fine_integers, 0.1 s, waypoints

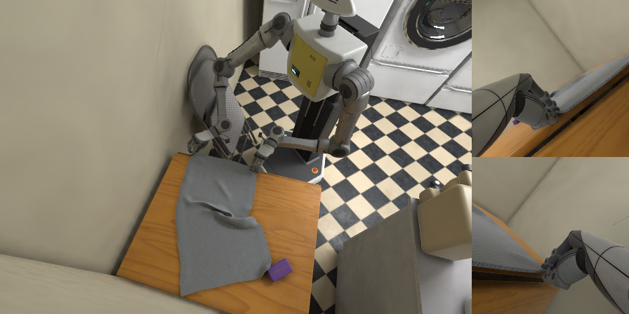R 725 -88 772, 70 5 -71, 71 5 71, 3, tips 16 38 135, 26 55 136, 7 60 135, -11 57 131. L 488 171 773, 63 33 -71, -62 -33 -71, 0, tips 17 -41 135, 27 -53 136, 9 -53 136, -11 -52 132. Camera 846 659 1889, -24 -46 -86, -87 49 -2
72530,-8753,77177,17099,18277,7592,305,1648,3823,13453,2627,5536,13608,663,5961,13542,-1105,5740,13146,48781,17055,77257,-20742,12438,-5219,0,1690,-4110,13503,2670,-5348,13554,888,-5298,13637,-1098,-5168,13167

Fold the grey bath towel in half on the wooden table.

72798,-8685,77326,17054,18430,7562,3536,1397,2255,13388,2501,7756,13572,668,7556,13513,-1106,7497,13208,48853,17089,77261,-20741,12443,-5218,0,2056,-6981,12259,2061,-3720,12896,579,-4353,13127,-1099,-5200,13164
